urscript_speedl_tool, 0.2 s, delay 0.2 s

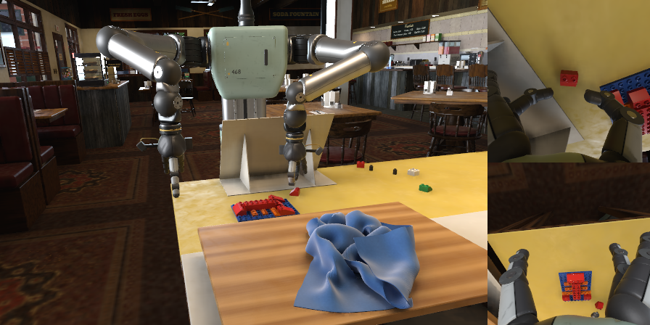R -210 327 997, 0 100 0, -21 0 98, 126, tips 0 -76 145, 23 102 129, 0 73 147, -23 102 129. L 164 405 1205, -1 100 0, -30 0 -95, 44, tips 0 32 129, 23 -103 129, 0 -30 131, -23 -100 132. Base. Camera 450, -1 26 97, 100 3 0

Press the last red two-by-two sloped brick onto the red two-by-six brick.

speedl(in_tool([0.000, 0.000, 0.000, 0.00, 0.00, 0.00]), a=5) # right
rq_move(0) # right
set_thumb([0.000, 0.000, 0.000]) # right
set_index([0.000, 0.000, 0.000]) # right
set_middle([0.000, 0.000, 0.000]) # right
set_ring([0.000, 0.000, 0.000]) # right
speedl(in_tool([0.000, -0.001, 0.006, 0.00, 0.00, 0.00]), a=5) # left
rq_move(166) # left
set_thumb([0.000, 0.000, 0.000]) # left
set_index([0.000, 0.000, 0.000]) # left
set_middle([0.000, 0.000, 0.000]) # left
set_ring([0.000, 0.005, 0.001]) # left
set_base([0.000, 0.000, 0.00])
